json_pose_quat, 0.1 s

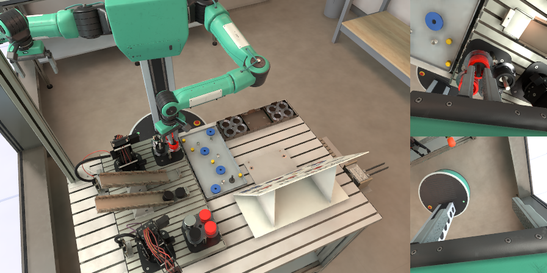R 295 -449 1169, -1 -1 -100, 0 -100 1, 110. L 552 7 941, 0 0 -100, 45 -89 0, 15. Base. Camera 1331 -14 1926, -61 12 -78, 21 98 -1
{"right": {"position": [0.295, -0.449, 1.169], "rotation": [0.004, 1.000, 0.000, -0.006], "gripper": 0.110}, "left": {"position": [0.552, 0.007, 0.941], "rotation": [0.002, -0.973, -0.229, 0.001], "gripper": 0.015}, "base": [0.000, 0.000, 0.000]}

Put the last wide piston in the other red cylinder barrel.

{"left": {"position": [0.556, 0.011, 0.961]}}
